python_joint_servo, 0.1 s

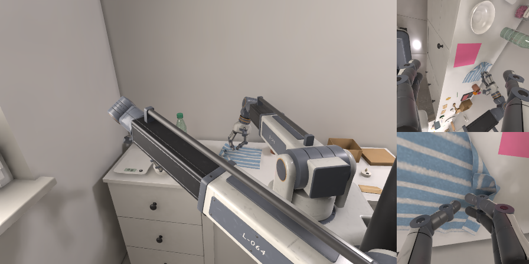R joints 75 87 138 15 -86 -87, 263 -696 845, 26 5 -96, 94 19 27, 6, tips 0 -12 145, 12 11 147, -12 11 146. L joints -35 102 232 33 -92 139, 521 -327 1039, -21 -52 -83, 23 -85 47, 126, tips 0 75 145, 12 -74 147, -12 -74 147. Torso joints 601. Camera 242 363 1478, 18 -87 -46, -98 -18 -5
right.servo_j([1.301, 1.518, 0.138, 0.269, -1.499, -1.520])
right.gripper.move(0.006)
right.move_thumb(0.000, -0.012, 0.145)
right.move_index(0.012, 0.011, 0.147)
right.move_middle(-0.012, 0.011, 0.146)
left.servo_j([-0.617, 1.774, 0.232, 0.572, -1.609, 2.435])
left.gripper.move(0.126)
left.move_thumb(0.000, 0.075, 0.145)
left.move_index(0.012, -0.074, 0.147)
left.move_middle(-0.012, -0.074, 0.147)
torso.move(0.601)

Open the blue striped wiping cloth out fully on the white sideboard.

right.servo_j([1.307, 1.516, 0.138, 0.274, -1.497, -1.533])
right.move_index(0.012, 0.011, 0.146)
